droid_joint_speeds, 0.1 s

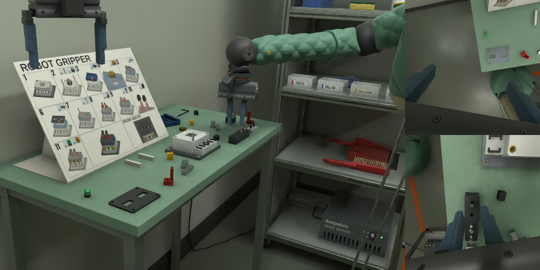R joints 65 23 -88 105 -114 88 -46, 645 76 870, 0 0 -100, 79 61 0, 26. L joints 29 108 -41 122 98 -72 21, 494 636 1108, 0 0 -100, 0 -100 0, 110. Torso joints 777. Base. Camera -243 906 1224, 74 -59 -32, -61 -79 4

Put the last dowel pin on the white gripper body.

[-0.05, -0.01, -0.04, -0.05, -0.05, -0.06, -0.02, 0.77, 0.00, 0.00, 0.00, 0.00, 0.00, 0.00, 0.00, 0.00, 0.001, 0.000, 0.000, 0.00]
